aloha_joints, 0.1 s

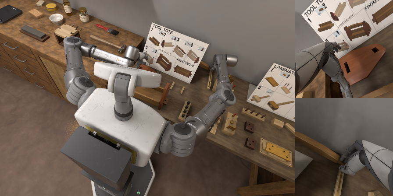R joints 68 37 -52 45 70 -53 23, 890 -301 898, -3 22 -98, 100 0 -3, 14, tips 16 35 134, 25 65 135, 6 66 135, -12 67 131. L joints 58 60 -67 134 38 -85 86, 580 174 934, 0 -1 -100, -100 0 0, 104, tips 6 33 119, 25 -135 119, 7 -135 120, -12 -135 116. Torso joints 689. Base. Camera -186 -150 1815, 52 16 -84, 43 -90 10
[1.014, 1.056, -1.164, 2.335, 0.663, -1.477, 1.502, 1.00, 0.006, 0.033, 0.119, 0.025, -0.135, 0.119, 0.007, -0.135, 0.120, -0.012, -0.135, 0.116, 1.193, 0.647, -0.913, 0.794, 1.223, -0.921, 0.395, 0.14, 0.016, 0.035, 0.134, 0.025, 0.065, 0.135, 0.006, 0.066, 0.135, -0.012, 0.067, 0.131, 0.689, 0.000, 0.000, 0.000]

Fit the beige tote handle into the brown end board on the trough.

[1.020, 1.054, -1.165, 2.334, 0.673, -1.484, 1.498, 1.00, 0.006, 0.033, 0.119, 0.025, -0.135, 0.120, 0.007, -0.135, 0.120, -0.011, -0.135, 0.116, 1.190, 0.682, -0.946, 0.787, 1.261, -0.889, 0.368, 0.16, 0.016, 0.035, 0.134, 0.025, 0.065, 0.135, 0.006, 0.070, 0.137, -0.012, 0.067, 0.131, 0.688, 0.000, 0.000, 0.000]
